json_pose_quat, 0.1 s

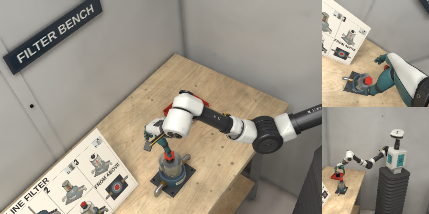R 657 -95 268, 0 0 -100, 74 -68 0, 92, tips 15 -7 124, 23 100 126, 6 100 125, -10 41 66, -22 39 59. Base. Camera 454 576 1254, 16 -64 -75, -99 -11 -12
{"arm": {"position": [0.657, -0.095, 0.268], "rotation": [0.001, -0.916, -0.402, 0.000], "gripper": 0.092, "thumb": [0.015, -0.007, 0.124], "index": [0.023, 0.100, 0.126], "middle": [0.006, 0.100, 0.125], "ring": [-0.010, 0.041, 0.066], "little": [-0.022, 0.039, 0.059]}, "base": [0.000, 0.000, 0.000]}

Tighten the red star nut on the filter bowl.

{"done": true}
